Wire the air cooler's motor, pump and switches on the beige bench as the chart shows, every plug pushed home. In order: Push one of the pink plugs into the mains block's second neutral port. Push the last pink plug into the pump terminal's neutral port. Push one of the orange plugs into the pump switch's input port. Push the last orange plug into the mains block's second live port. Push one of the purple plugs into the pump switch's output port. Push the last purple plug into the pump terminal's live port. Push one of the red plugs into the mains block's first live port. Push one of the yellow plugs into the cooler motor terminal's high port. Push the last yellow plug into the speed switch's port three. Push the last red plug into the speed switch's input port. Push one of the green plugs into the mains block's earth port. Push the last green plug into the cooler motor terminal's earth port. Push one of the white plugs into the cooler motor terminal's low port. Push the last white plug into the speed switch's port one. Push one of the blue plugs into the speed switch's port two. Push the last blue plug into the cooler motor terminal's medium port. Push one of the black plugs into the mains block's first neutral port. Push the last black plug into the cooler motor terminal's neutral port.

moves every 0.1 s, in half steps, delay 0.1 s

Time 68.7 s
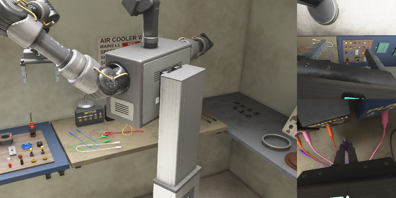C524 R540736751493599514589500545011e577621715 L398624559500600500403500478110e396548496

R488506522485500491500
R491502520493500497500
R494500516
R493500514
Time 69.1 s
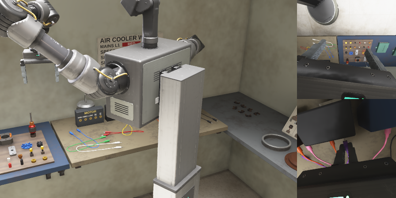C524 R538737755497600506589500545011e568623717 L398624559500600500402500478110e396548496

R492500517
R492500517
R491500520
R491500523502502499500
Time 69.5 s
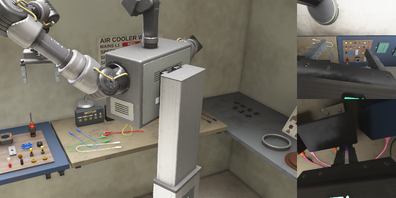C524 R536737758497600505589500545011e565624718 L398624559500600500402500478110e396548496

R493500522
R492500524
hold
hold
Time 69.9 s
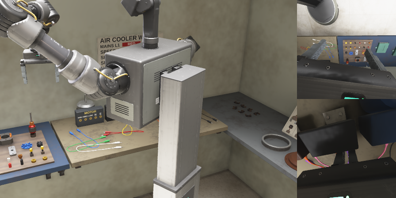C524 R535737759498600504589500545011e562625719 L398624558500600500402500478110e396548496

R500500507
R506500498
R505500497
R505500497
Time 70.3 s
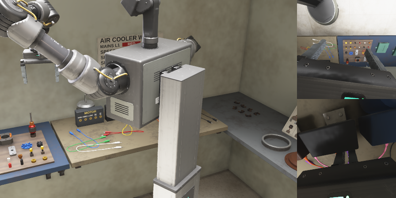C524 R535737759497600506589500545011e564624718 L398624559500600500403500478110e396548496

hold
hold
hold
R505500497500500500514
